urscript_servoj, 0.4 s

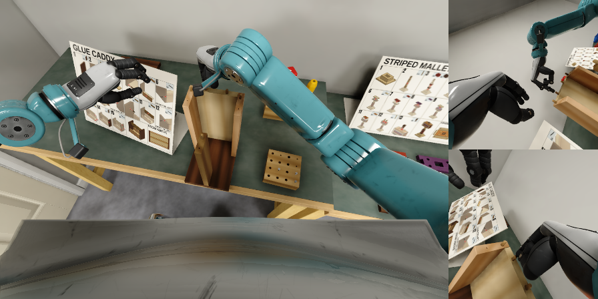R joints 46 7 -51 102 15 -78 37, 505 49 1096, 18 16 -97, 89 39 23, 0, tips 21 45 80, 17 48 125, 6 44 74. L joints 65 81 -90 128 -87 -14 143, 437 194 1152, 64 -42 -65, -33 62 -72, 21, tips 15 -29 124, 21 -65 126, 4 -65 126. Torso joints 441. Base. Head 0 62. Camera 95 0 1478, 47 0 -88, 0 -100 0
servoj([0.8028, 0.1136, -0.8817, 1.7810, 0.2549, -1.3682, 0.6401]) # right
rq_move(255) # right
set_thumb([0.021, 0.045, 0.080]) # right
set_index([0.017, 0.048, 0.125]) # right
set_middle([0.006, 0.044, 0.074]) # right
servoj([1.1278, 1.4129, -1.5650, 2.2372, -1.5237, -0.2502, 2.4880]) # left
rq_move(200) # left
set_thumb([0.015, -0.029, 0.124]) # left
set_index([0.021, -0.065, 0.126]) # left
set_middle([0.004, -0.065, 0.126]) # left
set_torso([0.441])
set_base([0.000, 0.000, 0.0000])
set_head([0.0002, 1.0838])

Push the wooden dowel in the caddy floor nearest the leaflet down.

servoj([0.7882, 0.1194, -0.8865, 1.7736, 0.2466, -1.3467, 0.6396]) # right
set_index([0.017, 0.049, 0.125]) # right
servoj([1.1276, 1.4119, -1.5651, 2.2361, -1.5245, -0.2501, 2.4889]) # left
rq_move(199) # left
set_base([0.000, 0.000, -0.0002])
